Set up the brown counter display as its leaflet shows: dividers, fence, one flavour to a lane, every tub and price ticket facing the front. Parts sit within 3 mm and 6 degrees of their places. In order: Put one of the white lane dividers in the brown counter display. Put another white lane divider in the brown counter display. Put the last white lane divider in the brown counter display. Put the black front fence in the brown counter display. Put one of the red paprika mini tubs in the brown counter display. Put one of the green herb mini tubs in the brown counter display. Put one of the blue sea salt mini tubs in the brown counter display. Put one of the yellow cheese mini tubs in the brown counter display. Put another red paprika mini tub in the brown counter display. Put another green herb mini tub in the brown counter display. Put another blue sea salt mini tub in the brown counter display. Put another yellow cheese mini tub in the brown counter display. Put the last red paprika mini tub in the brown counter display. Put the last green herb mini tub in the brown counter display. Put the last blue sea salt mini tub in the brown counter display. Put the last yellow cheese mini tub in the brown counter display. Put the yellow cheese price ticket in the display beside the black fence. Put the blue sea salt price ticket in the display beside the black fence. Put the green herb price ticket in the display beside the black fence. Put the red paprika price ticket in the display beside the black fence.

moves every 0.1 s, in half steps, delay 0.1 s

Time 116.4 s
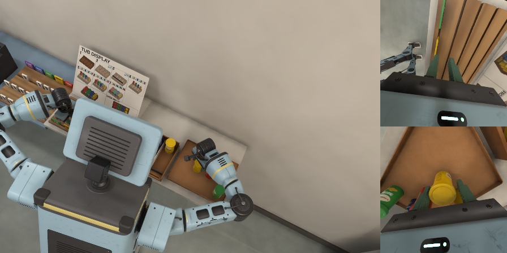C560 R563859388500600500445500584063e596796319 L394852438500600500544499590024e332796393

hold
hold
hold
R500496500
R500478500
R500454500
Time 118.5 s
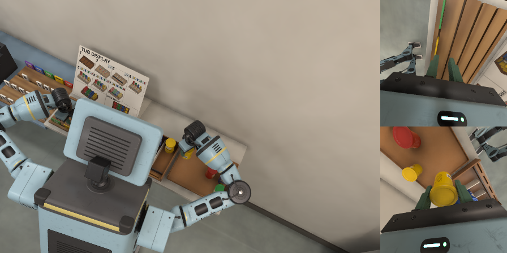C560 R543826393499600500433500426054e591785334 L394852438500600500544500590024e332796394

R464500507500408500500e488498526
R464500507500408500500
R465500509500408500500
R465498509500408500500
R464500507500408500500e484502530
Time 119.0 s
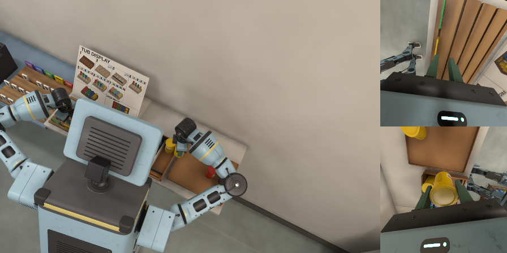C560 R533826395499600500512500401054e587786342 L394852438500600500544500590024e332796394

R464500507500408500500e483496528
R464500507500408500500
R465500509500410500500
R465500509498410501500
R469500508500422500500
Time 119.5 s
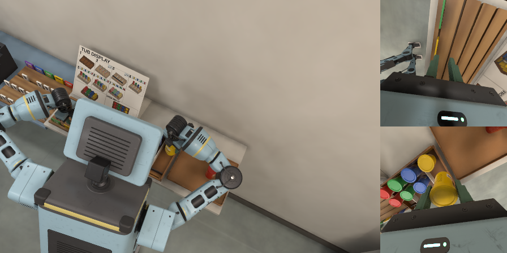C560 R523826397499600500583501444054e582787350 L394852438500600501544499590024e332796394

R474506505500436500500
R482524503500454500500e492506512
R488548502500468500500e495518508
R494576502500480500500e500540504
R497594503500488500500e503548501
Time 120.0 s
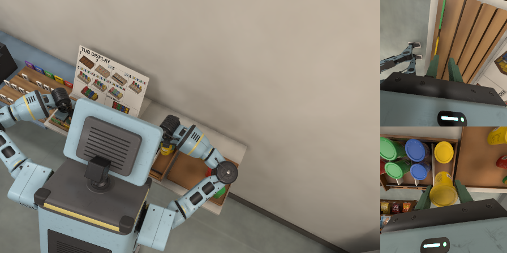C560 R518833398499600500599501488054e580792353 L394852438500600500544499590024e332796393

R499582503
R500556500
R500526500
R500508500
hold
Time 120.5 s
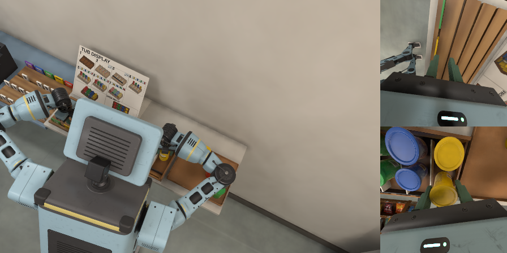C560 R517848398499600500600501492054e581798353 L394852438500600500544499590024e332796393

R500500500
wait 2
R503504503501512497500
R507508506500524496500
R504518505501518497500
R501526504
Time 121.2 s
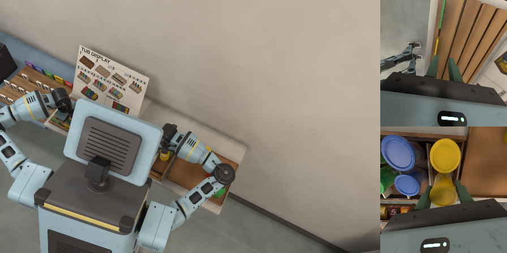C560 R518850399501600500598499480054e580799353 L394852438500600500544499590024e332796393

R501526502
R501522502
R501516502
R503510503
R503506501
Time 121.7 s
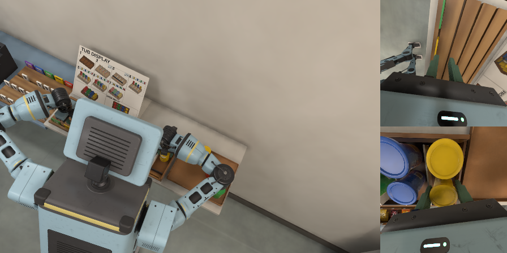C560 R518856399501600501598499480054e580802353 L394852438500600500544499590024e332796393

R500506500500500500515
R500504500500500500509
hold
hold
R500496500
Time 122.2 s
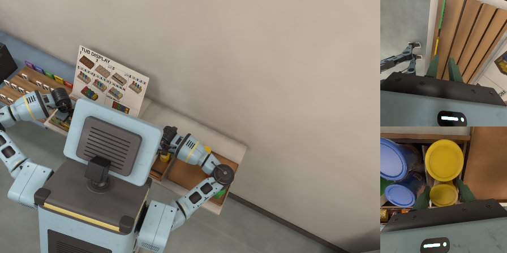C560 R519857400501600501598499480063e580802353 L394852438500600500544499590024e332796393

R499478498
R499454498
R500438500
R500434500500504500500
R507450497500518500500e504468494
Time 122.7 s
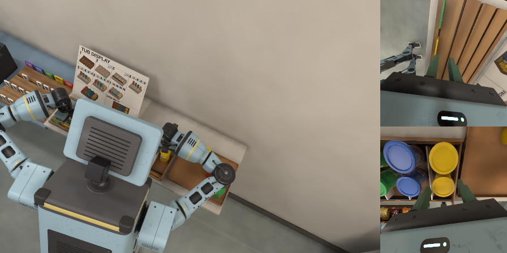C560 R519845399501600501598499479063e580797353 L394852438500600500544499590024e332796393

R515470494498534501500
R526484490498560501500
R536488488500580500500
R542492486503590501500
R544494486501594502500
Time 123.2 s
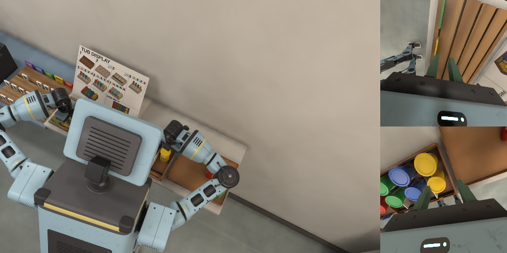C560 R526839397500600500570500429063e585794347 L394852438500600500544499590024e332796393

R542496486501594502500e521496464
R542496486500594500500e519492465
R542498486500594500500e521494460
R542498486500594500500
R542498486500592500500
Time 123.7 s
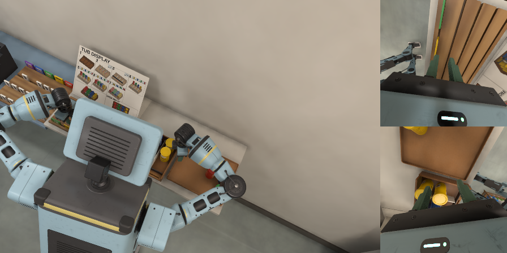C560 R537839394499600499499499400063e589793339 L394852438500600501544499590024e332796393

R542500486501594502500
R542500486501594502500
R542500486500594500500e514496463
R542500486499594498500e514496463
R542500486500592500500e512498463
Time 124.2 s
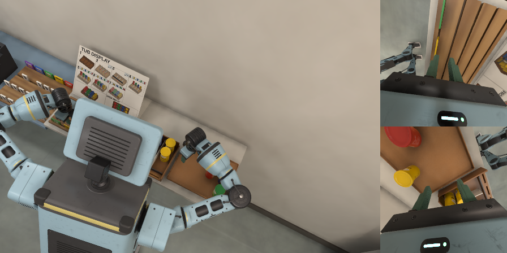C560 R548839390498600500423499437063e594793329 L394852438500600500544499590024e332796393

R542500486500592500500e510500464
R543500488500594500500e510502464
R543504488500594500500e507498467
R542504486499596498500e507500467
R542500486499594498500
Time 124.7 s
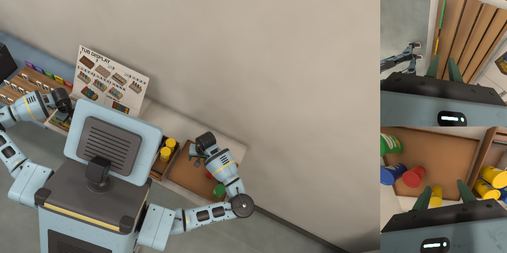C560 R560839387499600501402498518063e596793319 L394852438500600501544499590024e332796394

R544506486500594500500
R542506486500594500500
R542506486500594500500
R542508486499594498500
R542510486499592498500
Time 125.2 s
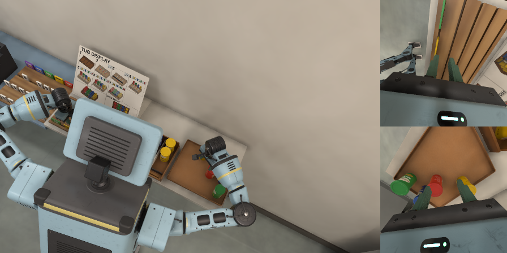C560 R572840383500600501459499591063e598795310 L394852438500600500544499590024e332796393

R540516487498588501500
R534520489498578501500
R527522492500558500500
R516522496500536500500
R506514500500516500500
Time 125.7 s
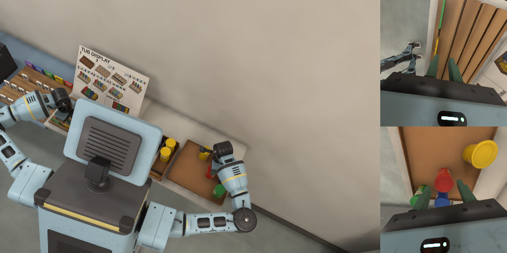C560 R580846381500600500519500598063e598796305 L394852438500600500544499590024e332796393

R502506499
R500502500500500500500
R500500500
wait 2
R500510500e500496500
R501524502e500500500
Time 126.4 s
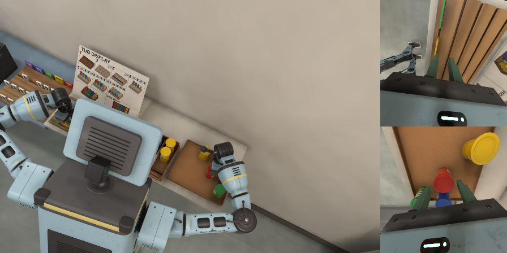C560 R581846381500600500521500598063e598797305 L394852438500600500544499590024e332796393

R501538502e500506500
R502550499e500508500
R502546499
R500536500
R501520502
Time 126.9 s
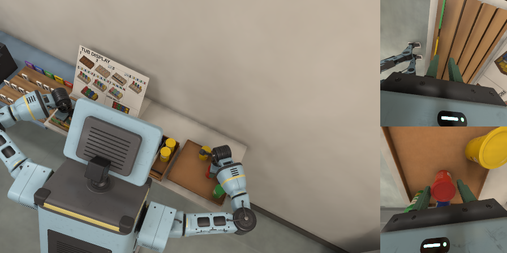C560 R581857381500600500521500598063e598798305 L394852438500600500544499590024e332796393

R501510502500500500483
R500504500
hold
hold
R500498500
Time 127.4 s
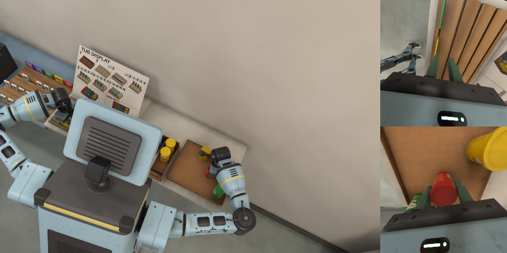C560 R581859381500600500521500598054e598798305 L394852438500600500544499590024e332796393

R500480500
R498454501500498500500
R492430501500490500500
R482418503500478500500
R465420509500458500500
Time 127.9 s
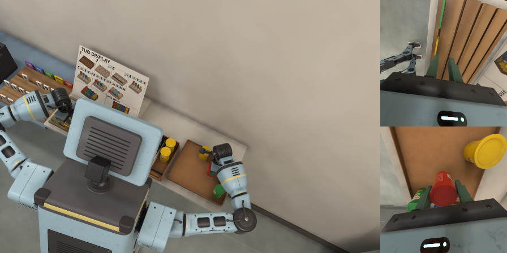C560 R579846381500600500513500599054e598796306 L394852438500600500544499590024e332796393

R447428514500438500500
R434440517502424499500
R428452519502416499500e494478545
R426464519500412500500e491480550
R424470520500410500500e488482554
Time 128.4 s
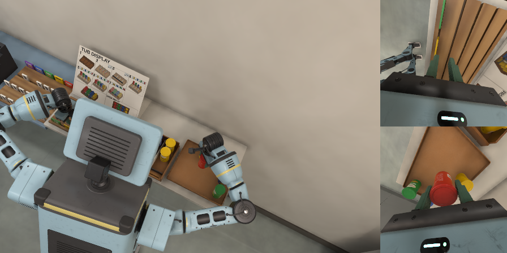C560 R562831385500600501446499584054e597791317 L394852438500600500544499590024e332796394

R422476521500410500500e485484557
R422480521500408500500
R422488521500408500500
R422490521501408502500
R422490519501410502500
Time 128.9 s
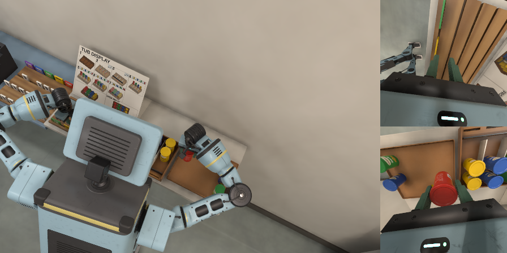C560 R543826390499600501403499523054e593788330 L394852438500600500544500590024e332796393

R422492519500408500500e470492563
R422494521502406499500e466488562
R422496521502408499500
R421498522500408500500
R421498522500408500500
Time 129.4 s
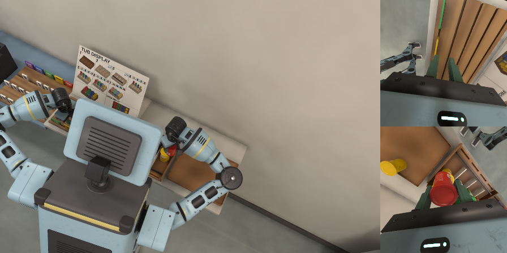C560 R520825396498600501424499435054e581787351 L394852438500600501544499590024e332796394

R422498521500408500500e452498559
R422498519500408500500e449476551
R422500519500406500500e446474548
R422500521502406499500e442488550
R422500521502408499500
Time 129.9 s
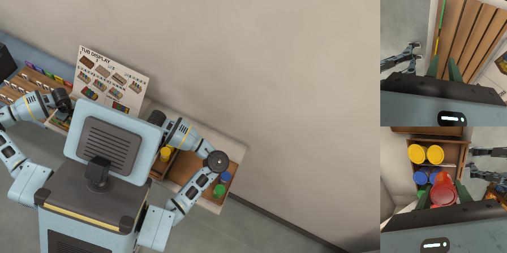C560 R499824401498600500500500400054e567783365 L394852438500600501544499590024e332796393

R422500521500408500500
R420498522500408500500
R420500520502406499500e432486536
R420500520502406499500e434478529
R424500520502408499500e432488528
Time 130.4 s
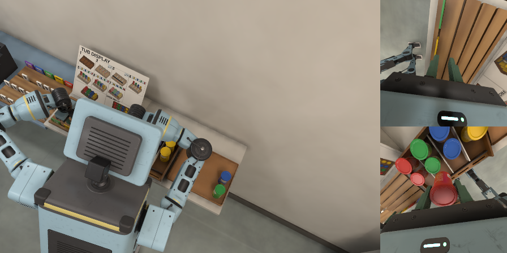C560 R479824406499600500571501429054e552783375 L394852438500600501544499590024e332796394

R426504520500412500500e431498526
R430504518500416500500e432504524
R442504516500430500500
R457510512500450500500
R477526507502472499500
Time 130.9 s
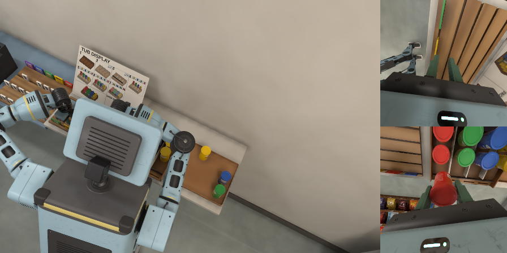C560 R461825410499600500600501494054e534782381 L394852438500600500544500590024e332796394

R492552501
R498580501500498500500
R499594503
R501582502
R501556502
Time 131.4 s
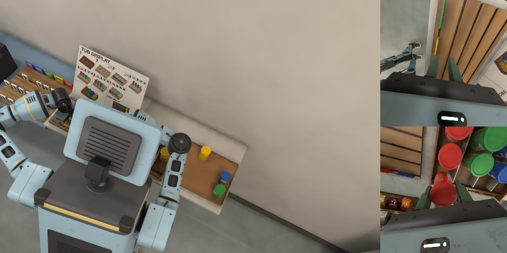C560 R459843411499600500600501503054e532791383 L394852438500600500544499590024e332796393

R500528500
hold
R500500500
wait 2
R503502501499506498500
R503508501499510496500
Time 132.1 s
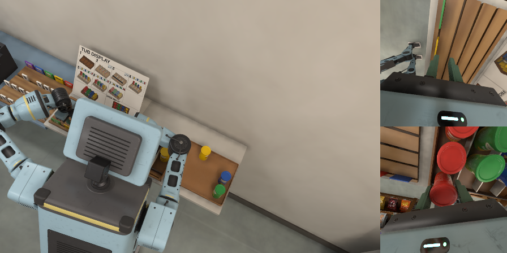C560 R459848411499600500600501503054e532795383 L394852438500600500544499590024e332796393

R500518500499508498500
R500526500
R501526502
R501520502
R501514502
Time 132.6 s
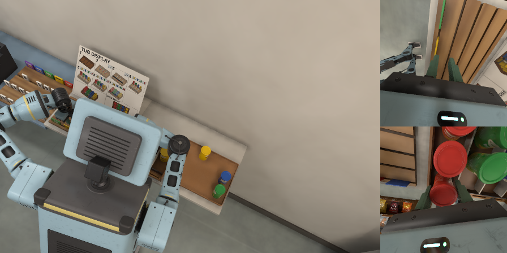C560 R459854411500600500600500498054e532798383 L394852438500600500544499590024e332796393

R501510502
R501508502
R501508502500500500514
R501504502500500500509
hold
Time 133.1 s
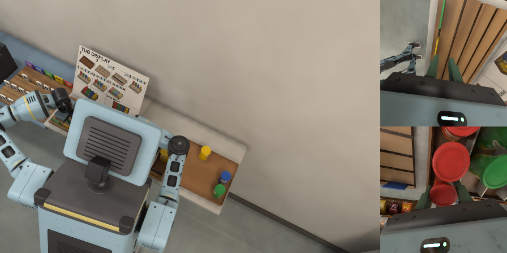C560 R460856411500600500600500498063e532799383 L394852438500600500544499590024e332796393

hold
R499496498
R499478498
R500456500
R502440499
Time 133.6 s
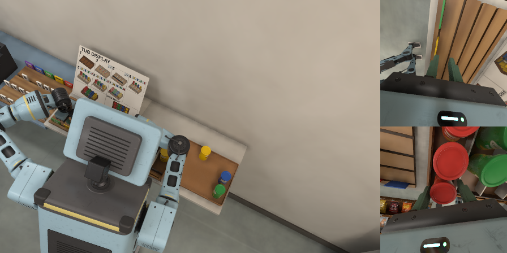C560 R460853411500600500600500498063e532798383 L394852438500600500544499590024e332796393

R504436499
R518450491500506500500
R540470481500512500500
R571484469500522500500
R597488457500528500500
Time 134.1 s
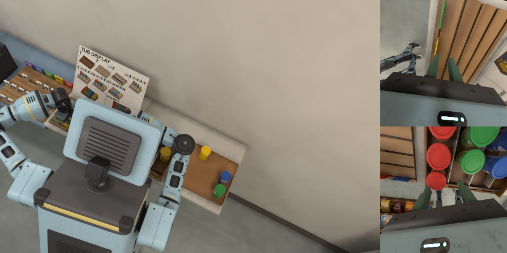C560 R466841409500600500600500491063e536791382 L394852438500600500544499590024e332796393

R612492451500532500500
R615496448500534500500e610496441
R617498447500536500500e610496428
R617500447498536501500e604500420
R615500448498534501500e597504412
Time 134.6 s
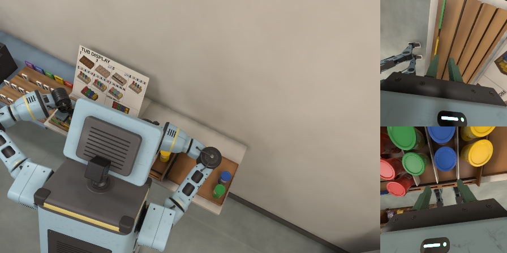C560 R499839394499600501591501458063e570790364 L394852439500600501544499590024e332796393

R615502448497534499500e590508404
R615500448500534500500e583506392
R612504447500534500500e574506384
R614504446500534500500
R615504448498534501500
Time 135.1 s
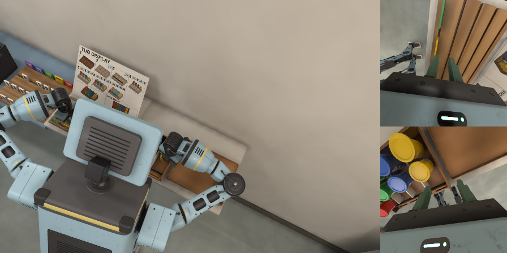C560 R530840381499600501573501432063e591793334 L394852438500600500544499590024e332796393

R613504449498534501500
R615504448497534499500
R613506448499534498500
R613506449500534500500
R613508448500534500500
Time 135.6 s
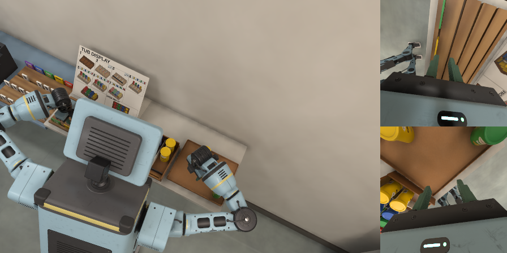C560 R560841367499600500548501413063e598796300 L394852438500600500544499590024e332796393

R613510449500534500500
R604512452499532498500
R593516456499528498500
R570518469499520498500
R546520480500514500500
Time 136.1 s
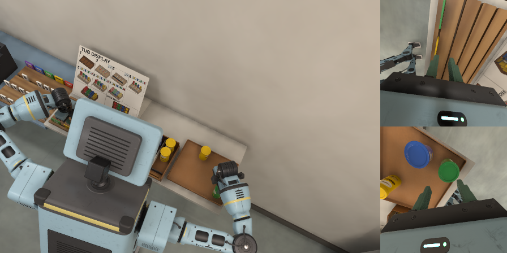C560 R587845356500600500523500403063e595796279 L394852438500600501544499590024e332796393

R521512492
R506504498
hold
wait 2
R502512499
R501524497
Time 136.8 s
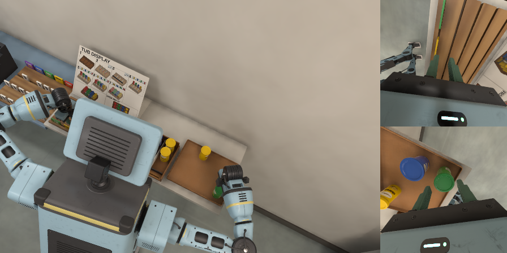C560 R589846355500600500521500402063e595796277 L394852438500600500544499590024e332796393

R501540497
R500548500
R500546500
R500534500
R500520500
